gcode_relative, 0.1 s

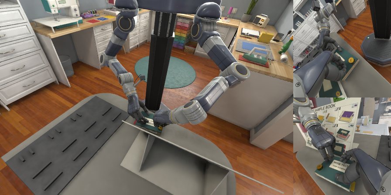R 447 -23 42, 14 69 -71, 99 -8 12, 43, tips 16 19 124, 24 77 125, 6 77 125, -10 40 66, -21 39 59. L 483 57 41, 0 0 -100, 51 86 0, 0, tips 18 -44 122, 23 -55 124, 6 -56 123, -10 -43 56, -22 -42 51. Base. Camera 883 -4 597, -73 -5 -69, -14 99 7

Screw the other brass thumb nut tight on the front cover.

T1 G91 G1 X0.0 Y0.0 Z0.0 A0.0 B0.0 C0.0 S47.6
T2 G91 G1 X0.0 Y0.0 Z0.0 A-0.1 B0.0 C-0.2 S0.1
T2 M100 (thumb) -0.4 1.6 1.0
T2 M100 (index) 0.1 -0.9 1.0
